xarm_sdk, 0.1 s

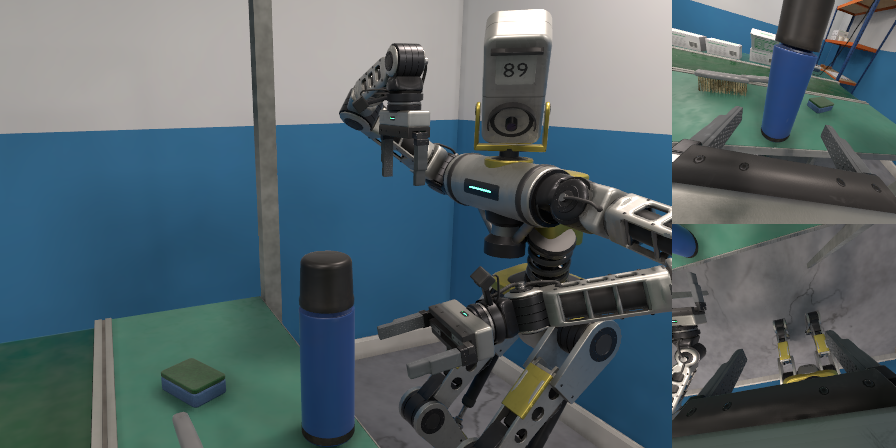R 338 50 322, 0 0 -100, 0 -100 0, 110. L 494 321 115, 97 -14 -17, -14 -99 0, 110. Camera 854 935 476, -38 -89 -24, -92 39 -1
right.set_servo_cartesian([337.8, 50.0, 322.0, -180.0, 0.0, 0.0])
right.set_gripper_position(850)
left.set_servo_cartesian([493.6, 320.9, 115.5, 179.9, -80.0, -8.2])
left.set_gripper_position(850)

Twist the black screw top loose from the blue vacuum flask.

right.set_servo_cartesian([337.8, 50.0, 321.9, -180.0, 0.0, -5.5])
left.set_servo_cartesian([501.9, 319.7, 113.4, 180.0, -80.0, -8.4])
